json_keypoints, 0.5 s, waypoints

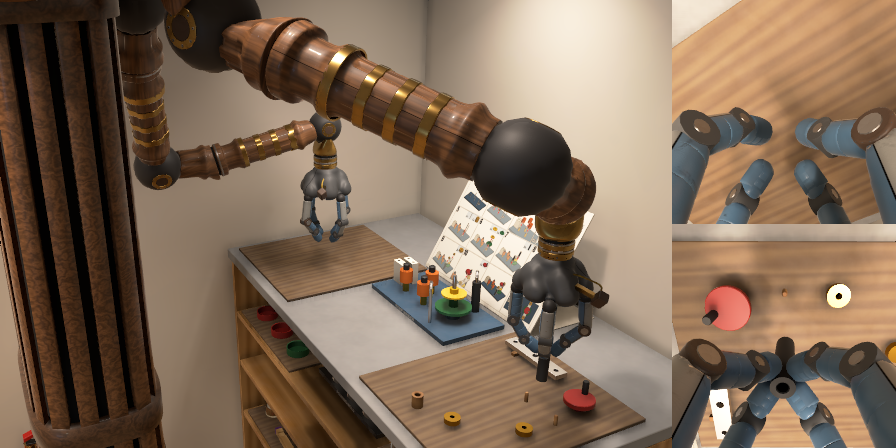R 619 -361 145, 0 0 -100, -70 71 0, 12, tips 0 -16 176, 16 1 175, -1 15 175, -16 -1 175. L 550 391 108, 0 0 -100, -97 -25 0, 33, tips 0 26 178, 27 0 179, 0 -26 178, -27 0 179. Base. Camera -222 -1219 826, 42 83 -36, 89 -45 -1
{"right": {"points": [618.3, -360.7, 264.6, 630.1, -372.0, 144.6, 607.6, -349.1, 144.6], "thumb": [0.0, -16.3, 175.7], "index": [15.6, 1.0, 174.9], "middle": [-1.0, 15.4, 175.0], "ring": [-16.1, -1.1, 175.2]}, "left": {"points": [550.3, 390.5, 228.5, 524.4, 383.9, 108.5, 575.9, 397.2, 108.5], "thumb": [0.0, 26.4, 178.4], "index": [26.9, 0.1, 179.1], "middle": [0.3, -26.4, 178.5], "ring": [-26.8, -0.2, 178.7]}, "base": [0.0, 0.0, 0.000]}

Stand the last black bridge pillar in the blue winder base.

{"right": {"points": [620.7, -245.2, 288.8, 627.7, -252.3, 168.9, 613.7, -238.1, 168.8], "thumb": [0.0, 2.6, 163.3], "index": [-11.4, -2.0, 154.9], "middle": [2.0, -12.6, 154.9], "ring": [12.9, 1.9, 154.2]}, "left": {"points": [550.7, 391.0, 228.0, 524.9, 384.3, 108.0, 576.3, 397.6, 108.0], "thumb": [0.0, 26.3, 178.4], "index": [27.3, 0.1, 179.6], "middle": [0.4, -26.3, 178.4], "ring": [-26.2, -0.1, 178.6]}, "base": [0.1, -0.1, 0.000]}
